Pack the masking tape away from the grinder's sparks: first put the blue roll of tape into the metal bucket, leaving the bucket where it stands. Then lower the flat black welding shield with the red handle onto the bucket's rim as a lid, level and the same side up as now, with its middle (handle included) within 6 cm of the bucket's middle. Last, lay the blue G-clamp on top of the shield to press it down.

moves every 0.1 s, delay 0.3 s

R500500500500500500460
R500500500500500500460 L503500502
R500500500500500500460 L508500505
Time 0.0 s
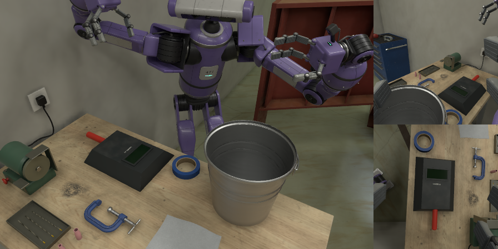C537 R438588491527590466436490424128e392596559 L570589445403508479478477595128e636650509

L517500510
L527500515
R500500500500500500460 L535500520
R500500500500500500460 L541500524
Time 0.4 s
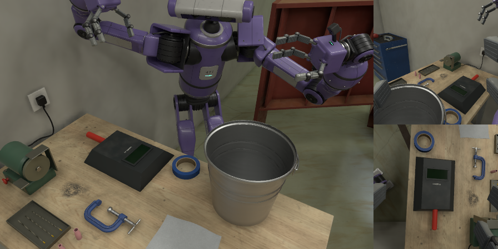C537 R438588491527590466436490424127e392596559 L573589446403508479477477595128e637651510

R500500500500500500460 L541500524
R500500500500500500476 L537500521
R500500500 L527500516
L518500511e504500506
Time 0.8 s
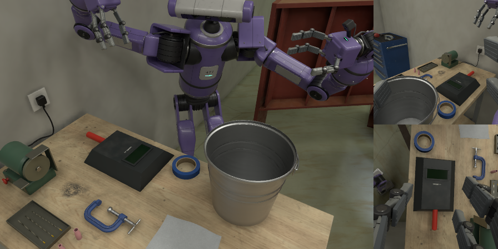C537 R438588491527590466436490424065e392596559 L588589456403508478477477595128e643651519

L509500506
hold
L500500500
hold
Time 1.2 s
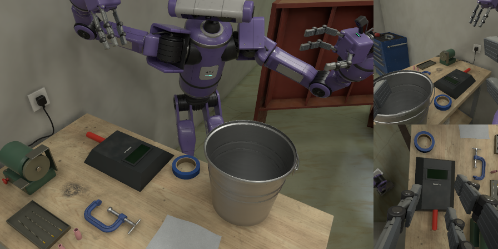C537 R438588492527590466436490424044e392597559 L599589462403508478477477595128e648651525

hold
R501500498
R502503492500500501500
R504509482500498502500
R508516470500497502500e498498482
R512523458499496504500e497499473 L500500499
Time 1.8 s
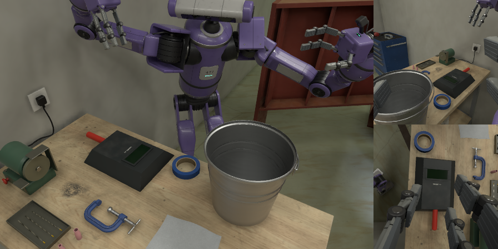C537 R438588491527590466436490424044e392596558 L599589462403508479477477595128e648651525

R516531450499494506500e497499468
R522538445498492507500e499497463
R528545443497489508500e502496459
R534552444496486510500e504496456
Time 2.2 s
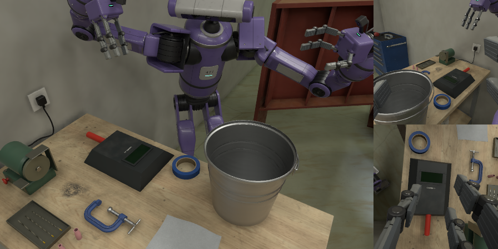C537 R442594479525591466439487421044e392595551 L599589462403508479477477595128e648651525

R539559448495483511500e508496453
R544562454494481512500e510496453
R548565463494478512500e513496453
R550565474493475511500e516496455
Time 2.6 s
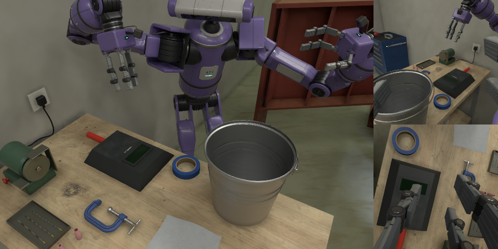C537 R453614455519593468455479413044e393594532 L599589462403508479477477595128e648651525

R549565486494474510500e517497459
R548561496494473508500e519497462
R544555504495473506500e519497467
R538550512497474505500e519498471
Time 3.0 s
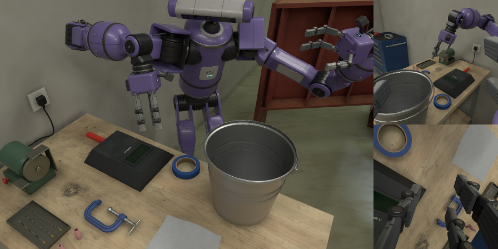C537 R474642438513593466490467406044e399592511 L599589462403508479477477595128e648651525

R531542516498477504500e517497476
R525534517498481503500e515498480
R519526515499485502500e511499485
R512518512500489501500e509500490
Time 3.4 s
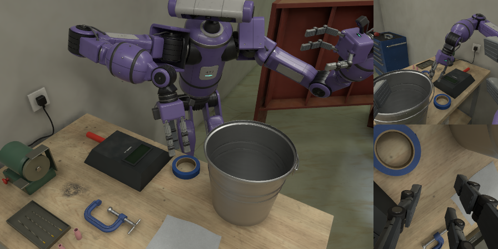C537 R493666439516592466530462412044e408590495 L599589462403508479477477595128e648651525

R506509507500494500500
hold
hold
hold
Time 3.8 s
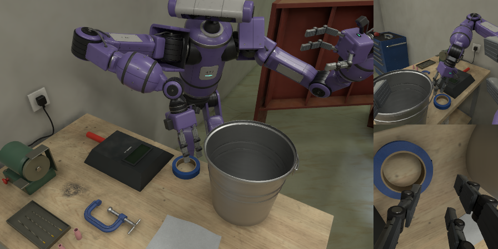C537 R501678446520593469551463423044e413590488 L600589462403508479477477595128e647651525

hold
R500506500
R500513500
R501524499
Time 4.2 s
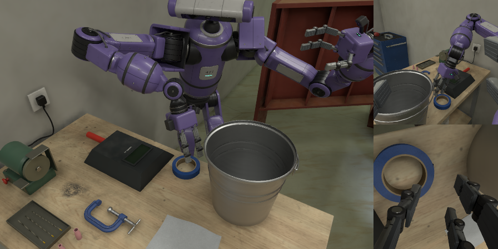C537 R501679446521593469552462423044e414590488 L599589462403508479477477595128e648651525

R502533498501500500503
R503533496501500500503e513509483
R504528495500500500491
R503520496
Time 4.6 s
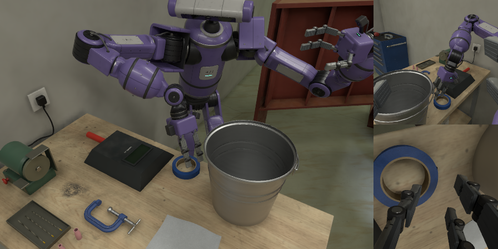C537 R502687446521593469552463423044e415591485 L599589462403508479477477595128e648651525

R502513497500500500483
R501507498
R501503498
R501502498499500500460
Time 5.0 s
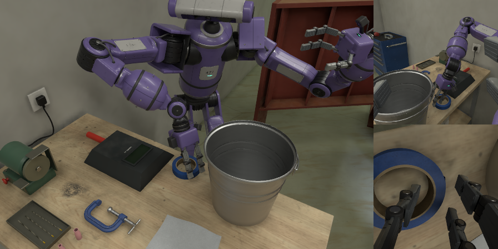C537 R503698444521593470552463423047e420596479 L599589462403508479477477595128e648651525

R501501499499500500469
R500500501
hold
R500499500
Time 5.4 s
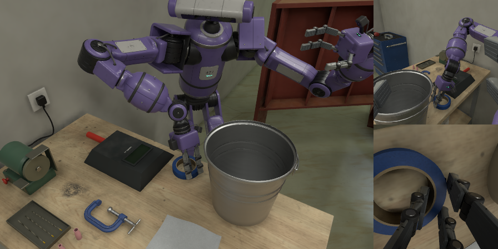C537 R504699443521593469552463423019e421597477 L599589462403508479477477595128e648651525

R500494500
R500486500500500499500
R500475500
R500469499
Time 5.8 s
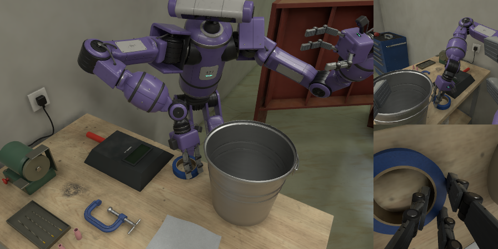C537 R504699444520593470552463423018e421596477 L599589462403508479477477595128e648651525

R500473499e495488510
R500481500e498489507
R500490500e498495504
hold
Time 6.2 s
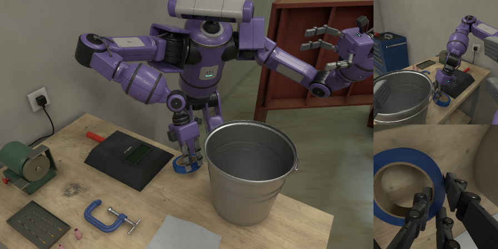C537 R503688444521593469552463423014e418593482 L599589462403508479478477595128e648651525

hold
hold
R501499500 L500499500
R501492499e495507502 L500492502e505489507
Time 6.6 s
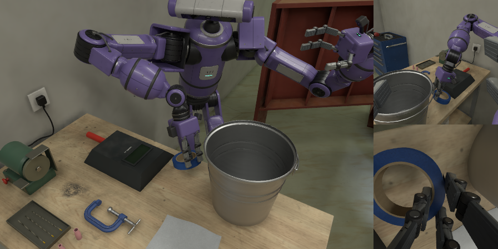C537 R503684444521593469552463423014e417590484 L599589462403508479478477595128e647651525

R500482499499500500500e490510505 L500482503499500500500e508475514
R499474500e489505507 L499473504498500499500e508464516
R500471500499500500500e491502508 L499471503e505462514
R500474500e493501507 L500474501e503465513
R501480500e496500507 L501481499e501470513
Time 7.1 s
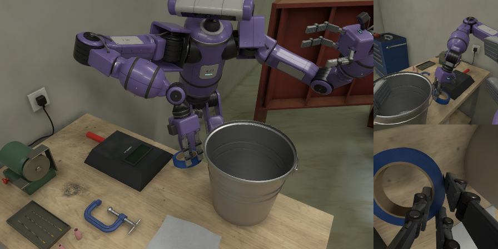C537 R504680443521593469552462423014e415593485 L599585463403508479478478595128e649646528

R501487500e498503506 L501488497e499474513
R500496501501500500500e499510505 L501496495501500500500e497480513
R499504501e499515503 L501504495502500501500e499491508
R500505500501500500500e499511501 Le500500504
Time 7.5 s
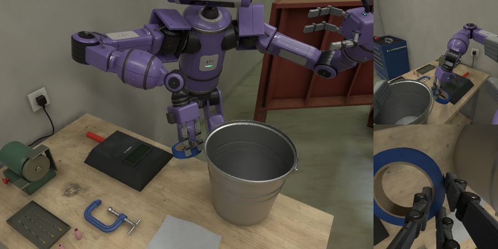C537 R504669443521592468552462424014e412593488 L599573464403508479478479595128e651630533

hold
R501495499
hold
R500496501
